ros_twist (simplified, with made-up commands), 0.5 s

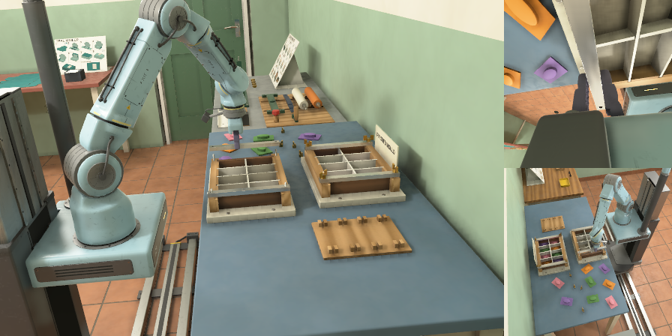R 408 332 111, 0 0 -100, 0 -100 0, 17. Base. Camera 409 -1046 603, 3 92 -39, 100 -6 -7

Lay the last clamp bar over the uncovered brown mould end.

twist: {linear: {x: 0.002, y: -0.001, z: -0.028}, angular: {x: 0.00, y: 0.00, z: 0.00}}
gripper: {position: 0.000}
cmd_vel: {linear: {x: 0.000, y: 0.000}, angular: {z: 0.000}}
